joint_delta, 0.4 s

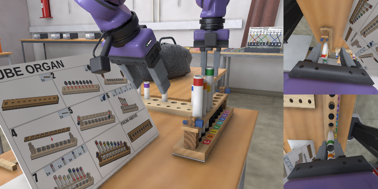R joints 114 37 56 130 72 75 141, 344 -100 197, -1 0 -100, -96 -27 1, 24. L joints 111 76 53 126 -48 -62 -46, 380 180 216, -7 -57 -82, 99 -11 0, 62. Torso joints 815. Base. Camera 117 603 330, 54 -80 -27, -83 -55 -2

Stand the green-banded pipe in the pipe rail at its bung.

R487495492495486489510476 L500500500500501500500500 B500500500
